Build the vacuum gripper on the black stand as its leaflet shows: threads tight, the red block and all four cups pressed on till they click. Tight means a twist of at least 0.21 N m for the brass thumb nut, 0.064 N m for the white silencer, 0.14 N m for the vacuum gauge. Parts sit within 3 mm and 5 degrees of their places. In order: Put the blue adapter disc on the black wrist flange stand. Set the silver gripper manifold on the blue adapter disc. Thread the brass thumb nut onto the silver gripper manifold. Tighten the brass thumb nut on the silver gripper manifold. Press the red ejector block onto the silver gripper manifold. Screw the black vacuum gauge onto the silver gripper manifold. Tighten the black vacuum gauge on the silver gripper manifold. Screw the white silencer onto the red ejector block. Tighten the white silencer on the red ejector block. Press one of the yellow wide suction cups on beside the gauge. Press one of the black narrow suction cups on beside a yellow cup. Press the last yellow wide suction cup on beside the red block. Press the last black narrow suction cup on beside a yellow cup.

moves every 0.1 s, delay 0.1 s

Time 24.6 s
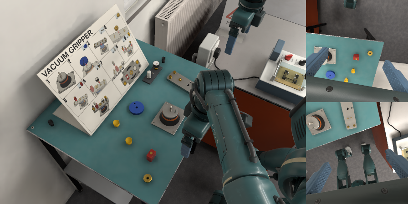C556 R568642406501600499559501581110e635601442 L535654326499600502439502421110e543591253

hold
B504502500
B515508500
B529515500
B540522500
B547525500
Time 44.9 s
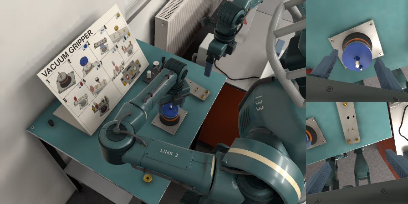C556 R559675411501600499559501581110e619617459 L521701384499600498591501542074e484639317

L496478490500489500500
R500500500 L493483484500486500500
L491489478500484500500e494489475
L489493474500482500500e494492471
L488494472500482500500
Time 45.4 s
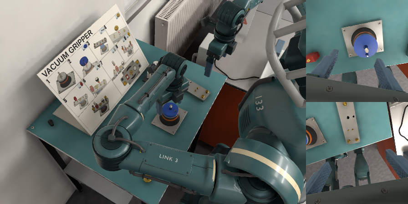C556 R559675412501600499559501581110e619617459 L518693375500600498579501562074e481634306

L489495473500482500500
L489496474499482500500
L491496478499486500500
L493497485500491500500
L496498492500495500500
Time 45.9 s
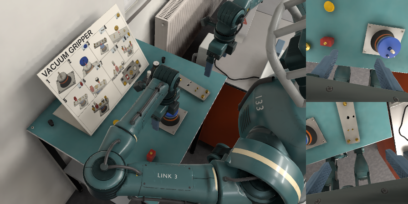C556 R559675411501600499559501581110e619617459 L512690362501600498557501582074e480633292

hold
hold
hold
R498503501500500500466 L499501497500497500495
R496506502 L498501494500494500500
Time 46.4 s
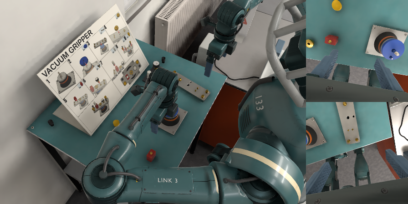C556 R558676412501600499559501581101e619617459 L511690360501600498551501586069e480633291

R493511503 L497501490500490500495
R490515505500501500500 L496502487500486500495
R486521507 L495502484500484500495
R484525508500501500500 L494501483500483500496
R483526508e487508500 L494501482499482500500
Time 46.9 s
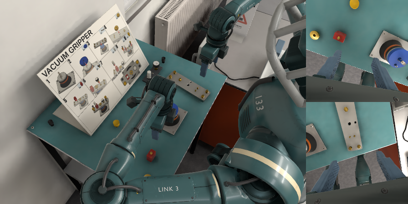C556 R552685415501600499560500580076e614621460 L508691353501600499529501596060e481634282

R483527508500501501500 L494502482499482500500
R483527508 L494502482500483500500e505497479
R484526509500501500500 L494503482500483500500
R484526509500501500500 L495503482500482500500
R486524508 L495503482500482500500
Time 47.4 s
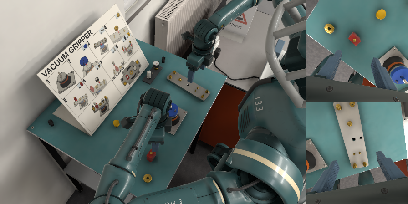C556 R543700419501600498561501579076e607628459 L505692342502600499496501600060e483634270

R489523506 L495502482500482500500
R493520504501501500500 L495502482500482500500
R496518502e493505499 L495502483499483500500
R498516501500500501500e497504500 L495503483499483500500
R500513501 L495503483500483500500
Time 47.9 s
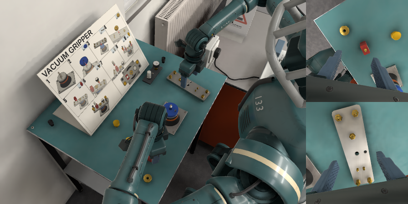C556 R540710421501600499562500579076e603632459 L502693332502600499463502593060e488635259

R501510501 L495502484500485500500
R500507500 L496501488500488500500
R500504500 L498500493500493500500
L499500496500497500500
hold
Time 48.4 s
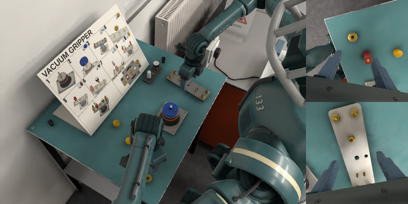C556 R540714422500600499561501579076e603634459 L500694326502600500446501584060e491636252

hold
hold
R500503499
R500506499
R500510500
R500512500
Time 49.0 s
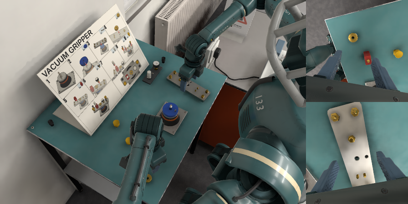C556 R540716421500600499562501579076e602635459 L500694326502600500447501585060e491636252

R500511499
R500508499
hold
R499501500
R499500500500501500460
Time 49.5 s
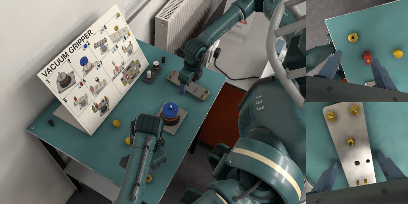C556 R540720421500600499562501579076e601637459 L500694326502600500447501585060e491636252

R500500500500501500460
R500500500500500500460
R500500500500499500460
R500500500500500500460
R500500500500500500490
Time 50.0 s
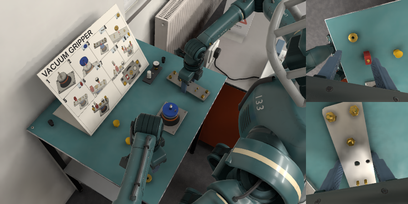C556 R540720421501600499562501579056e601637459 L500694326502600500447501585060e491636252

R500500500500500500490
R500500500500500500490
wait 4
R500497500 L500500500500498500500
R500494500500501500500 L500500500500495500500
R499487500500503500500 L500500499500491500500
R499482499500505500500 L500501498500487500500
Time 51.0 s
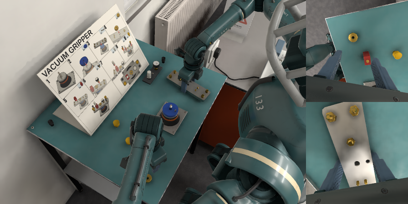C556 R540717421501600499564501577056e601636459 L500694326502600500438501579060e491636252

R498478497500509500500 L499502498500485500500
R497476495500512500500 L499502498500484500500
R496474494500515500500 L500501498500483500500
R496474493500517500500 L500501498500483500500
R496473492500518500500e497483497 L500501498500483500500
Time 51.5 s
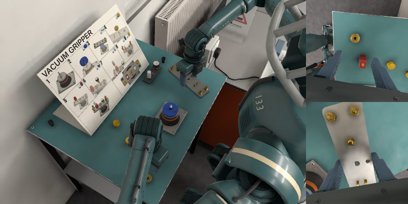C556 R538705419500600499580500559056e601631458 L500695324502600500419501558060e492637251

R496473491500518500500 L500502498500483500500
R496475490500518500500 L500501498500483500500
R494478488500518500500 L500501498500483500500
R491485484500518500500 L500501498500484500500
R488490479500518500500 L499502499500483500500
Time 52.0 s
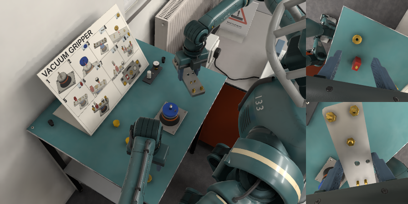C556 R535693413500600499597500525056e597624456 L500695323502600501404501527060e493637250

R487496476500518500500 L499502499500483500500
R486498475500518500500 L499501499500483500500
R486499474500518500500 L500501498500484500500e502496499
R486500474500518501500 L500501498500484500500
R486500474500518501500 L500501498500483500500
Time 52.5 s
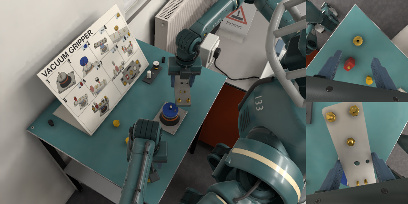C556 R528693399499600499600501491056e584622449 L501696322501600501400501496060e493637249

R486499474500518500500 L500502498500483500500
R486499473500518500500e477495481 L500502498500483500500
R486499474500517500500e479495481 L500501498500484500500
R488500478500516500500e482498483 L500501498500484500500
R491502483500514501500e487500487 L500502498500483500500
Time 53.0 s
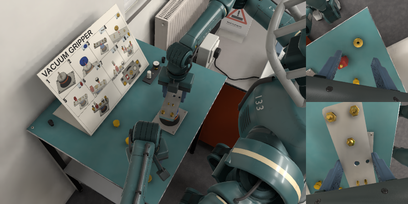C556 R522693387500600499593500463056e572621439 L501697321501600502405501468060e494637248

R495505489500511501500e492501492 L500501499500484500500
R498506495500507500500e496502496 L500501499500486500500
R500505499499504500500e498501498 L499500499500490500500
R500503500499503500500e500500500 L499500500500494500500
Re500500500 L500500500500497500500
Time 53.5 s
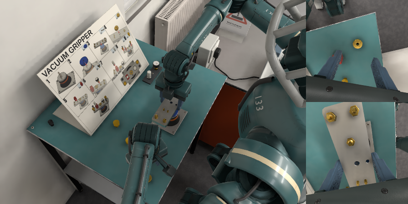C556 R521696384499600499587500450056e570622436 L501697321500600502415501447060e494637248

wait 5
L501500500
hold
hold
hold
R500500500
R500501500
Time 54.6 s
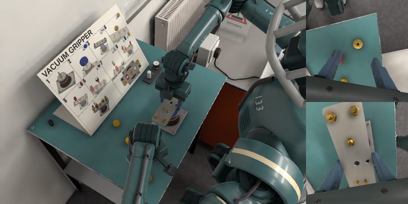C556 R521696384499600499587500450056e570622436 L501698321501600502415501447060e494637248

R500503500
R500504500
R500504500
R500503500
R500501500
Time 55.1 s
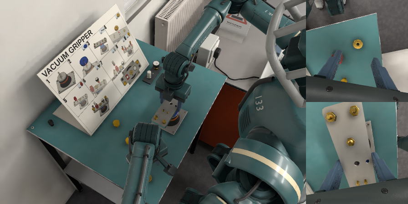C556 R521698384499600499587500450056e569623436 L501698321501600502415501447060e494637248

hold
hold
R500500500
R500502500
R500504500
R500505499
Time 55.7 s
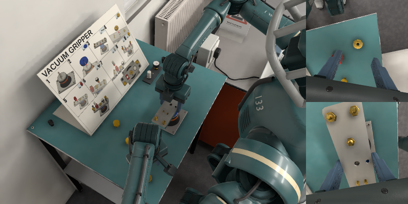C556 R521700384499600499587500450056e569624436 L501698321501600502415501447060e494637248

R500505500
R500505500
R500504500
R500502499
R500501499
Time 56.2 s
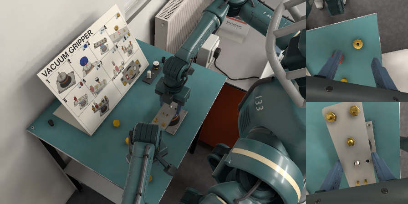C556 R521703384499600499587500450056e568625436 L501698321501600502415501447060e494637248

hold
hold
hold
R500500500500500500516
hold
hold
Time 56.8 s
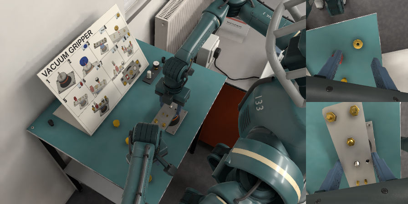C556 R521703384499600499587500450066e568625436 L501697320501600502415501447060e494637248

R501500500
hold
hold
R500497500 L500500500500499500495
R500492500500498500500 L500500500500497500500
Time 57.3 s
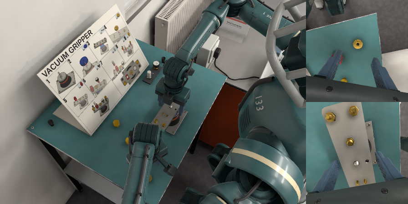C556 R521702384499600499587500450072e568625436 L501698321501600502416501446057e494637248

R500485501500496500478 L500501500500494500495
R500477501500495500500 L500501500500491500495
R501473502500493500500 L500501500500489500495
R502475505500490500500 L500502500500486500496
R503482508500486500500 L500502500500485500500
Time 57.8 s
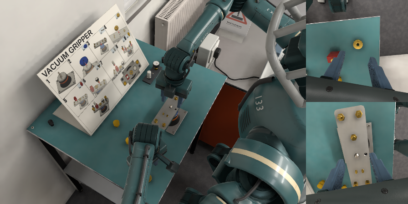C556 R522691385499600499592501461050e571620438 L502698321500600502427501432046e494638248

R505489511500483500500 L500502500500485500500
R507493513500482500500 L500502500500486501500
R507493514500482500500 L500502500500486501500
R507493514500481500500 L500501500500485500500
R507494515500481500500 L500502499500485499500
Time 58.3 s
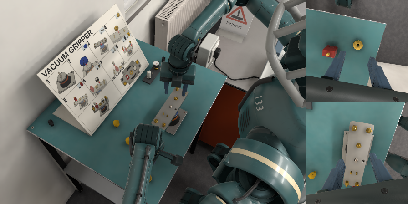C556 R524686392499600498600501495050e578619443 L502699321499600502449501414046e494638248

R507495515500482500500 L500502499500485500500
R508495515501481499500 L500502499500485500500
R507494515501481499500 L500502499500485500500
R506494515500481500500 L500502499500485500500
R506495515500481500500e514499509 L500502500500485500500
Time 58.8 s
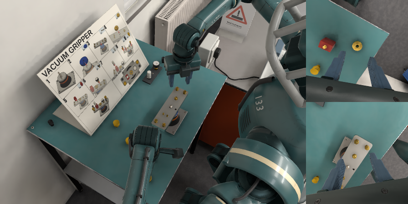C556 R527683400500600499595501530050e585620448 L502700320499600501475501403046e494639247

R507495515500481500500e514498508 L500502500500486500500
R508494515500481500500 L500502500500486500500
R508495516500481500500 L500501499500485500500
R508495516500481500500 L500501499500485500500
R507495515500481500500 L500502499500485500500
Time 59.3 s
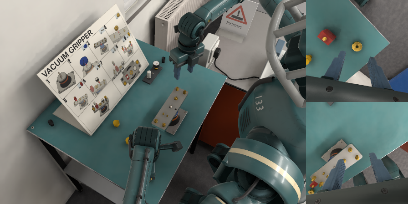C556 R531680407500600498579501562050e593620453 L503701321499600501503501400046e495639247

R507495515500481500500 L500502499500485500500
R507495515500481499500 L500502500500485500500
R508494515501481499500 L500504500500485500500
R507493515501481500500 L500507500500485500500
R506493516500481500500 L500510500500485500500e498498501
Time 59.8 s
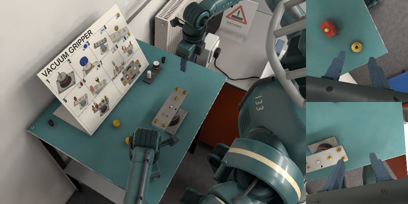C556 R535676415501600499549500587050e600622456 L503704321499600500534501406046e495640247

R506494516500481500500 L500512500500486500500e499499502
R506495516500481500500 L500513499500486500500
R507495515500481500500e514499504 L500514499500485500500
R507495515500482500500 L500513500500485501500
R507495515500482500500 L500512501500487501500
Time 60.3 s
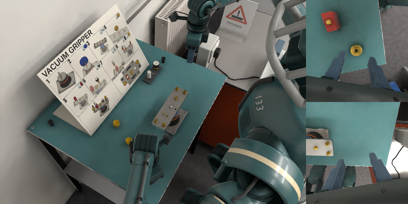C556 R539674423501600499515501599050e607622459 L503711321498600500558501419046e494641248

R506496512500485500500 L500510500500490500500
R504497508500490500500 L500506500500494500500
R502499504501494500500 L500503500500497500500
hold
R500500500
